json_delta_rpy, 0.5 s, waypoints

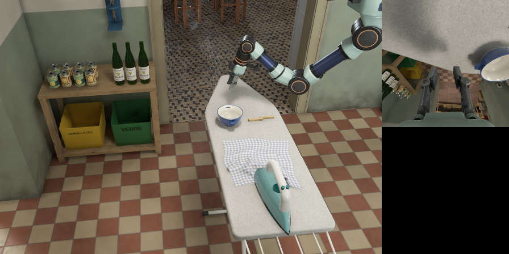R 495 -251 996, 27 -10 -96, 9 99 -8, 36. Base. Camera 1014 1285 1985, -15 -77 -62, -98 21 -2

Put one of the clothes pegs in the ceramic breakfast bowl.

{"arm": {"position": {"x": -117.3, "y": 144.0, "z": -41.8}, "rotation": {"roll": 2.4, "pitch": -8.5, "yaw": -0.8}}, "base": {"forward": 0.2, "left": 0.0, "turn_left": 0.0}}
